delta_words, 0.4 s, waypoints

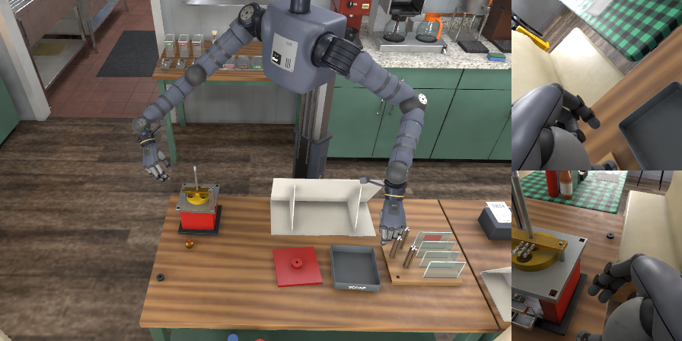R -344 1048 1198, 52 85 -7, -9 -2 -100, 41, tips 15 19 124, 24 75 125, 6 75 125, -10 40 66, -21 39 60. L 438 1028 862, 0 100 -1, 15 1 99, 26, tips 15 -19 124, 15 -75 125, 7 -43 74, -10 -41 66, -21 -39 60. Base. Camera 2000, 1 65 76, 100 -1 0

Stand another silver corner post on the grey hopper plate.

R right 0 tipaway 0 open 1t500500500i500501500m500501500r500500500l500500500 L right 116 down 40 away 2 ccw 8 close 1t500500500i500501500m500500500l500500500 B500500500
